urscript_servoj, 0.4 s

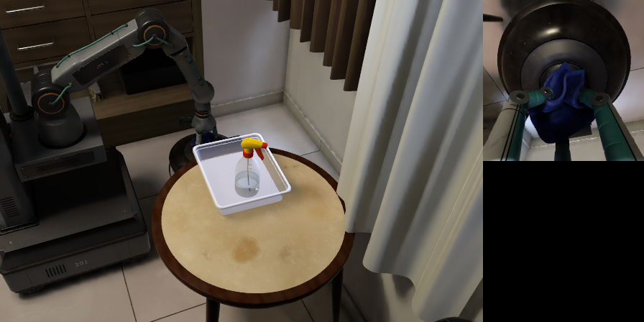R joints 4 57 100 -7 25 -55, 564 -36 359, 0 0 -100, 71 70 0, 13, tips 0 -18 145, 10 6 145, -12 4 145. Torso joints 142. Camera 131 -1451 1666, 28 67 -69, 93 -37 2
servoj([0.0706, 1.0034, 1.7507, -0.1146, 0.4439, -0.9628])
rq_move(233)
set_thumb([0.000, -0.018, 0.145])
set_index([0.010, 0.006, 0.145])
set_middle([-0.012, 0.004, 0.145])
set_torso([0.142])

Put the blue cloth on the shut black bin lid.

servoj([0.0694, 1.0134, 1.7524, -0.1115, 0.4306, -0.9593])
rq_move(255)
set_thumb([0.000, -0.011, 0.142])
set_index([-0.001, 0.000, 0.139])
set_middle([0.001, 0.000, 0.138])
